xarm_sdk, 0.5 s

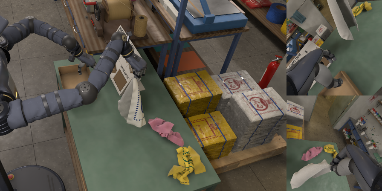R 697 -51 1287, 0 0 -100, 78 -62 0, 0, tips 13 38 125, 18 49 125, 6 44 123, -10 43 56, -22 42 51. L 498 192 1132, -8 3 -100, -96 27 8, 61, tips 15 -9 124, 24 -84 125, 6 -85 125, -10 -40 66, -22 -40 59. Base. Camera 224 -1038 2270, 33 62 -72, 93 -36 11
right.set_servo_cartesian([696.6, -51.1, 1286.6, 180.0, 0.1, 51.5])
right.set_gripper_position(0)
right.move_thumb(13.0, 38.1, 124.8)
right.move_index(17.8, 49.1, 125.0)
right.move_middle(5.7, 43.5, 122.7)
right.move_ring(-10.0, 43.1, 55.8)
right.move_little(-21.7, 41.6, 51.0)
left.set_servo_cartesian([498.0, 192.1, 1131.7, 175.2, 0.4, -105.5])
left.set_gripper_position(537)
left.move_thumb(15.1, -8.9, 124.3)
left.move_index(23.8, -84.3, 124.8)
left.move_middle(6.4, -84.8, 125.0)
left.move_ring(-9.8, -40.1, 65.9)
left.move_little(-21.7, -39.5, 59.3)
base.move(0.0, 0.0, 0.0)

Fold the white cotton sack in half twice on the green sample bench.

right.set_servo_cartesian([697.4, -50.4, 1287.4, 180.0, 0.1, 51.6])
right.set_gripper_position(2)
right.move_thumb(17.8, 63.1, 114.7)
right.move_index(19.7, 35.8, 119.7)
right.move_middle(5.1, 39.2, 119.5)
right.move_ring(-10.2, 43.4, 55.6)
right.move_little(-21.1, 40.9, 51.3)
left.set_servo_cartesian([498.7, 192.2, 1132.4, 175.2, 0.3, -105.5])
left.set_gripper_position(540)
left.move_thumb(15.2, -8.8, 124.3)
left.move_middle(6.3, -84.5, 125.4)
left.move_little(-21.5, -39.5, 59.4)
